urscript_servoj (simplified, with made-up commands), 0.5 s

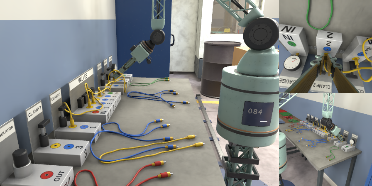R joints 113 44 136 -26 -46 0, -166 -736 922, 4 -73 -68, 100 5 -1, 12. Torso joints 155. Camera 1160 -372 1249, -94 -16 -31, -16 99 -1
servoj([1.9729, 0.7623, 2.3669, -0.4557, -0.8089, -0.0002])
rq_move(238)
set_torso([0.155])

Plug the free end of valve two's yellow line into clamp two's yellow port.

servoj([1.9679, 0.7748, 2.3601, -0.4438, -0.8016, -0.0070])
rq_move(255)
